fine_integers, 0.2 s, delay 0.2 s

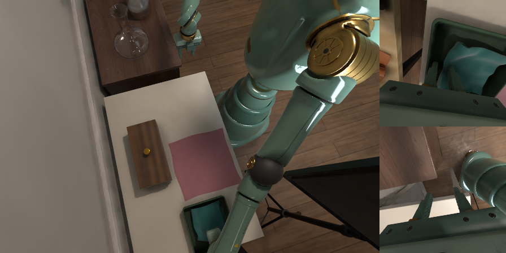R 387 -86 901, 6 3 -100, -95 -32 -7, 50. L 245 712 851, 1 0 -100, 32 -95 0, 24. Base. Camera 351 517 1738, 1 -28 -96, -100 -4 0
38691,-8628,90122,-25009,18027,-521,4989,24497,71246,85091,-31004,-5013,-86,2378,0,0,0

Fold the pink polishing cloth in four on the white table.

38702,-8652,90114,-25008,18026,-518,4989,24441,71452,86906,-31026,-4877,-79,2678,0,21,1
